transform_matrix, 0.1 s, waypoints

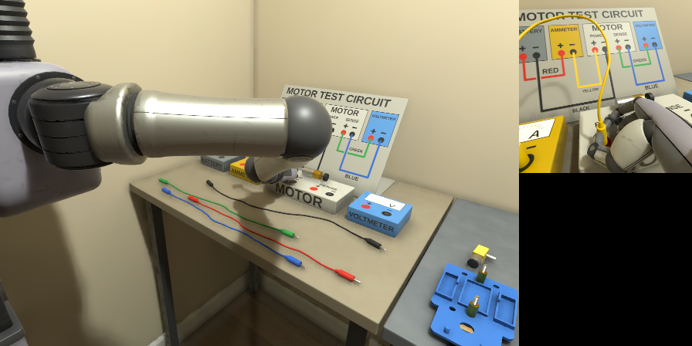R 590 -102 50, 50 64 -58, 81 -58 6, 2, tips 18 28 90, 16 48 92, 6 38 53, -8 36 47. Base. Camera -87 -581 404, 71 58 -39, 64 -77 1
matrix: 0.300 0.810 0.504 0.590 0.500 -0.584 0.639 -0.102 0.812 0.060 -0.580 0.050; gripper: 0.002; thumb: 0.018 0.028 0.090; index: 0.016 0.048 0.092; middle: 0.006 0.038 0.053; ring: -0.008 0.036 0.047
base: 0.000 0.000 0.000

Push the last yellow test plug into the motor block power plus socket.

matrix: 0.309 0.810 0.498 0.590 0.501 -0.584 0.639 -0.103 0.809 0.051 -0.586 0.048; gripper: 0.000; thumb: 0.018 0.033 0.088; index: 0.017 0.043 0.090; middle: 0.006 0.037 0.053
base: 0.000 0.001 0.000
